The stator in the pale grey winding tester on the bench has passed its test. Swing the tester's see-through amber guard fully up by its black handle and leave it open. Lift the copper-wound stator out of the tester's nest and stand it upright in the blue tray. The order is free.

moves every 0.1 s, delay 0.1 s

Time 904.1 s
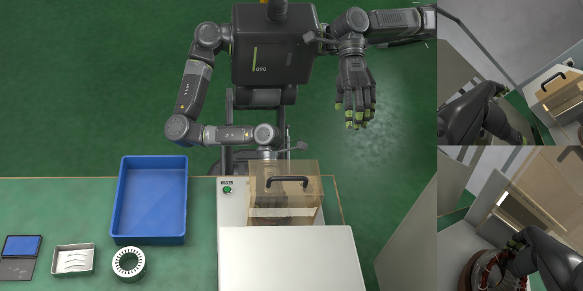C551 R544773412501593463501463407011t517531624i525558626m503556625r488550622l472553609e474764482 L580689429500591458499542591096t515512623i521396625m504394625r487393621l472396603e651674504

R500476503500500500500t500534484r500501500
R500471506t502534484i494482492r500500499
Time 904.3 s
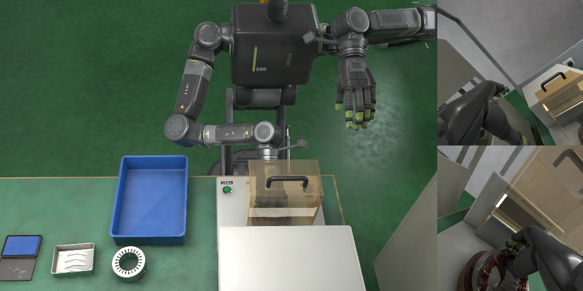C551 R544771412501593462501462407011t517531624i526557625m503556625r488550622l472553609e474764482 L580689429500591458499542591096t515512623i521396625m504394625r487393621l472396603e651674504

R500469511e501487492
R499474521502500500500r501497498e497491495
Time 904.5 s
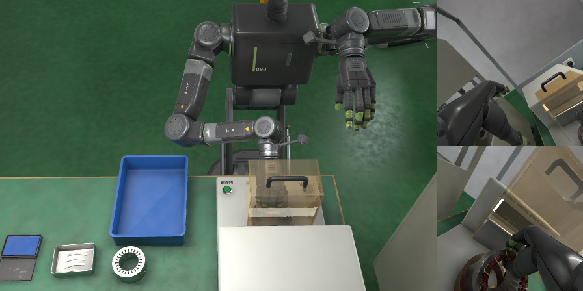C551 R544765414501592462501462408011t516531624i521558625m503556625r487551621l472553609e475761480 L580689429500591458499542591096t515512623i521396625m504394625r487393621l472396603e651674504

R497483531e495497499
R494489538e492502503
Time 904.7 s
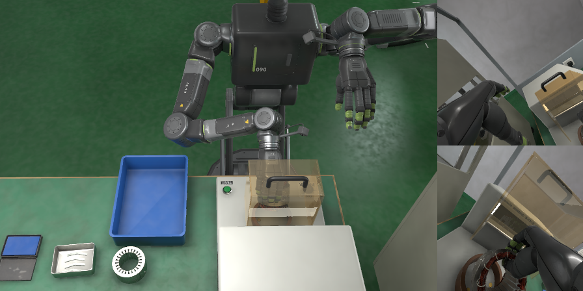C551 R544762418501592462501462408011t516531624i520558625m503556625r488550621l472553609e474760480 L580689429500591458499542591096t515512623i521396625m504394625r487393621l472396603e651674504

R490490539e490504504
R479491533502501500500i500480492r500499500e482502506
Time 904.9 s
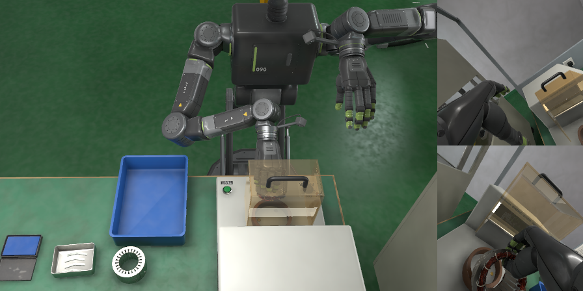C551 R542761428501592462501462408011t516531624i520558625m503556625r488550620l472553609e472762481 L580689429500591458499542591096t515512623i521396625m504394625r487393621l472396603e651674504

R466492526503503500500e472502510
R454492515503504500500e463500515
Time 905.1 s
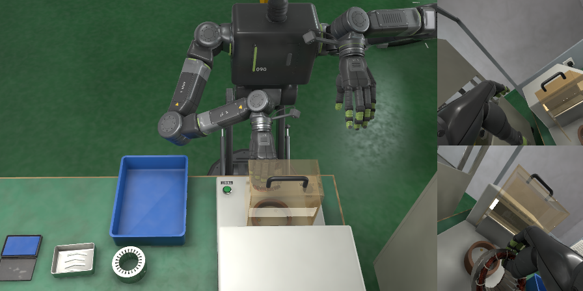C551 R536760434500593462500462407011t517530624i522558626m503555625r488549621l472553609e466762484 L580689429500591458499542591096t515512623i521396625m504394625r487393621l472396603e651674504

R447493507502504500500i498482492e456497521
R445494503502504500500e453495525
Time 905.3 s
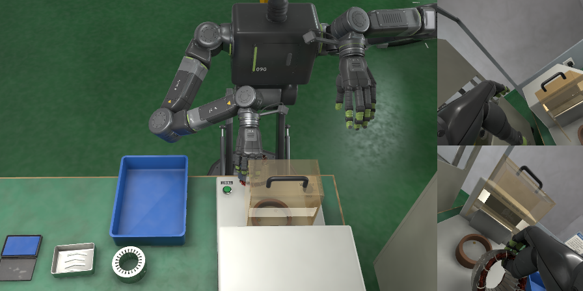C551 R527760436500593462498462407011t517530624i523557626m503555625r488549621l472553609e462762486 L580689429500591458499542591096t515512623i521396625m504394625r487393621l472396603e651674504

R443493503502505500500e452491529
R444493503502505500500e453489533
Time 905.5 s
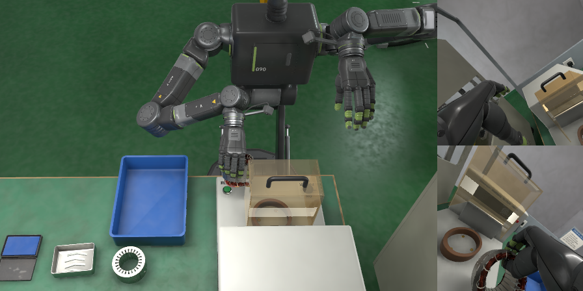C551 R515760436499593462495462407011t517530624i522557626m503555625r488549621l472553609e451762492 L580689429500591458499542591096t515512623i521396625m504394625r487393621l472396603e651674504

R445494503502505500500e456486536
R446494503503504500500e459484538
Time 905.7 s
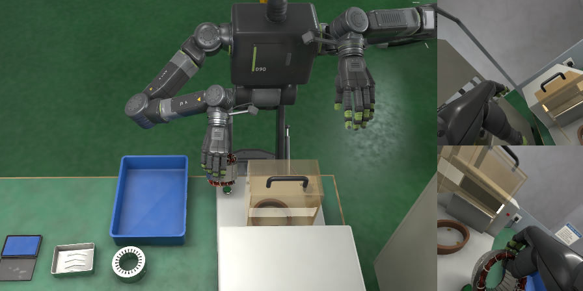C551 R499760436497593463491463408011t517530624i522557626m503555625r488549621l472553609e436758504 L580689429500591458499542591096t515512623i521396625m504394625r487393621l472396603e651674504

R447494503502504500500e463481540
R447494503502505500500i498482492r500498499e465475543
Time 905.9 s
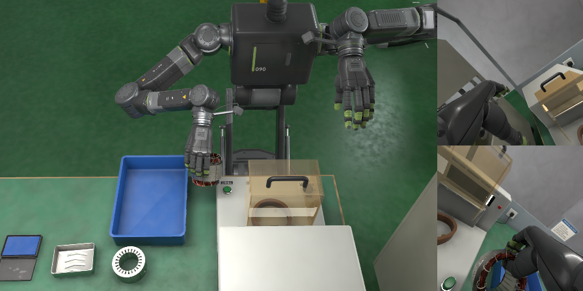C551 R490760437496593463490463408011t517530624i522557626m503555625r488549621l472553609e432756509 L580689429500591458499542591096t515512623i521396625m504394625r487393621l472396603e651674504

R448494503502505500500e469470543
R447493502501505500500e472464544
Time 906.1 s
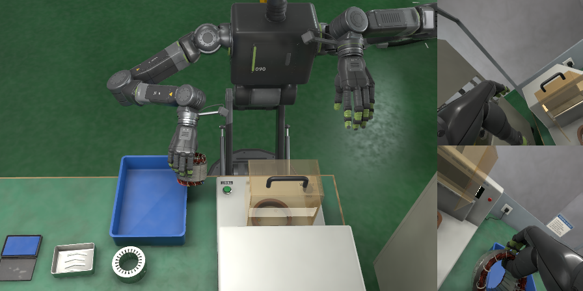C551 R478760437495593464486464408011t517530624i522557626m503555625r488549621l472553609e425751519 L580689429500591458499542591096t515512623i521396625m504394625r487393621l472396603e651674504

R447494502501504500500
R452493503501504500500
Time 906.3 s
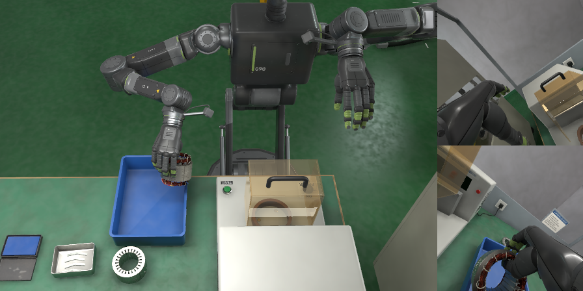C551 R466760437494593464483463408011t516530624i522557626m503555625r488549621l472553609e419743529 L580689429500591458499542591096t515512623i521396625m504394625r487393621l472396603e651674504

R458494503502504500500
R470494503
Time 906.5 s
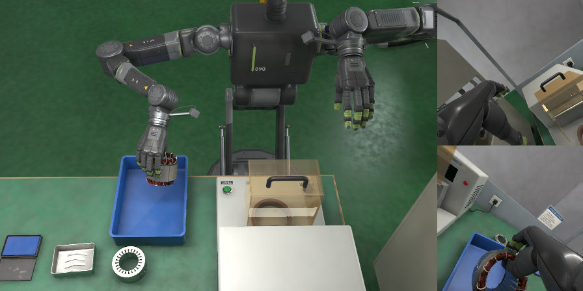C551 R456760437493593464481463409011t516530624i522557626m503556625r488549621l472553609e415735538 L580689429500591458499542591096t515512623i521396625m504394625r487393621l472396603e651674504

R480494502501502500500
R491494502
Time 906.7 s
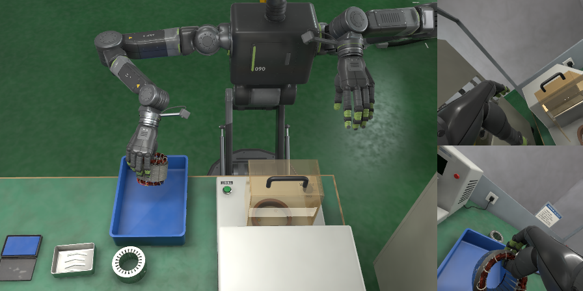C551 R449760437492593465480464409011t516530624i522557626m503556625r488549621l472553609e414728542 L580689429500591458499542591096t515512623i521396625m504394625r487393621l472396603e651674504

hold
R501493503
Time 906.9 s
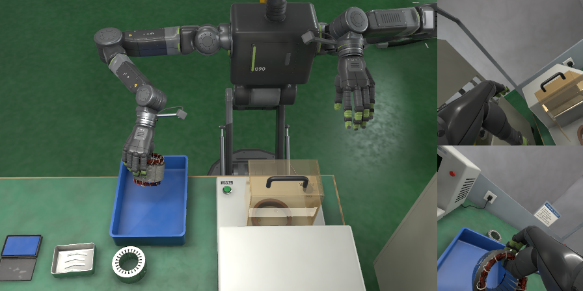C551 R448761437492593464479463409011t516530624i522557626m503556625r488549621l472553609e414726544 L580689429500591458499542591096t515512623i521396625m504394625r487393621l472396603e651674504

hold
hold
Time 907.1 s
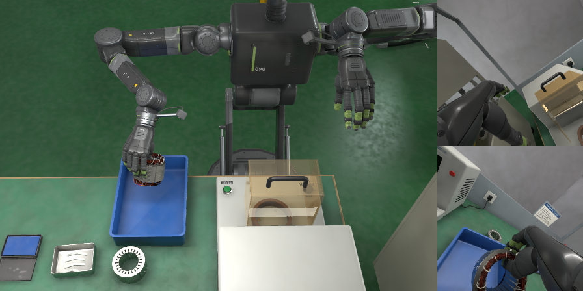C551 R448760437492593464479463409011t516530624i522557626m503556625r488549621l472553609e414726544 L580689429500591458499542591096t515512623i521396625m504394625r487393621l472396603e651674504

hold
hold
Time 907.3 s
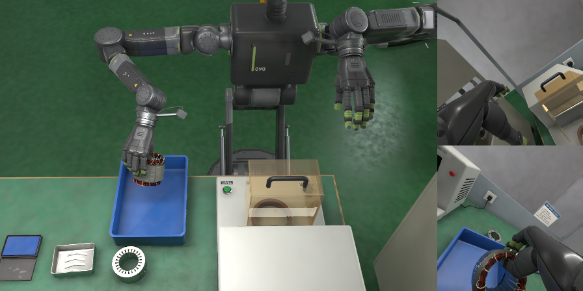C551 R447760437492593464479463409011t516530624i522557626m503556625r488549621l472553609e414726544 L580689429500591458499542591096t515512623i521396625m504394625r487393621l472396603e651674504

hold
hold
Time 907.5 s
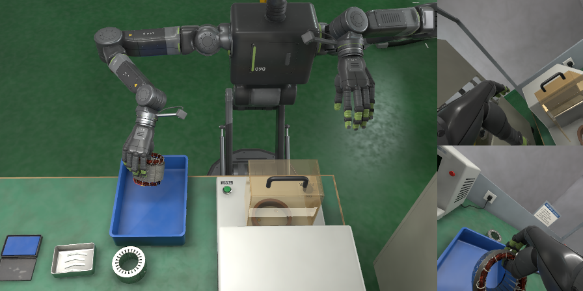C551 R447760437492593464479463409011t516530624i522557626m503556625r488549621l472553609e414726544 L580689429500591458499542591096t515512623i521396625m504394625r487393621l472396603e651674504

hold
hold
hold
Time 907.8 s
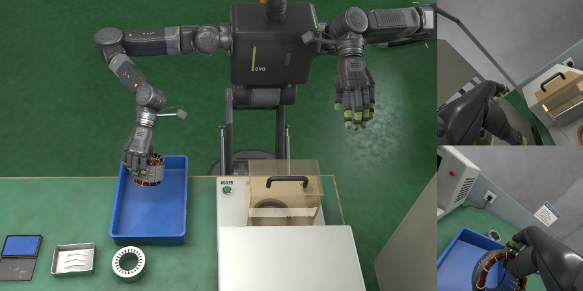C551 R448760437492593464479463409011t516530624i522557626m503556625r488549621l472553609e414726544 L580689429500591458499542591096t515512623i521396625m504394625r487393621l472396603e651674504

hold
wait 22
R502502503
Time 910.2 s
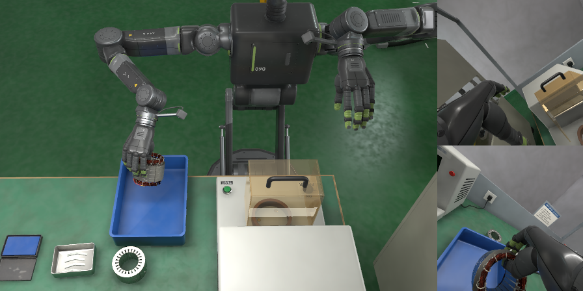C551 R447760437492593464479463409011t516530624i522557626m503556625r488549621l472553609e414726544 L580689429500591458499542591096t515512623i521396625m504394625r487393621l472396603e651674504

R503511503
R504522503502499499500
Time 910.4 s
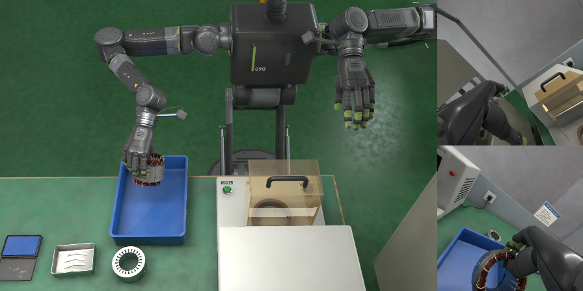C551 R448763437492593464479463409011t516530624i522557626m503556625r488549621l472553609e414726544 L580689429500591458499542591096t515512623i521396625m504394625r487393621l472396603e651674504

R505528503
R505529503
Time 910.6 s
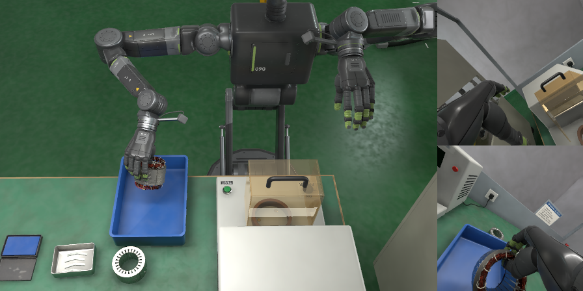C551 R448767437492593464479463409011t516530624i522557626m503556625r488549621l472553609e414727544 L580689429500591458499542591096t515512623i521396625m504394625r487393621l472396603e651674504

R504526502
R503518501
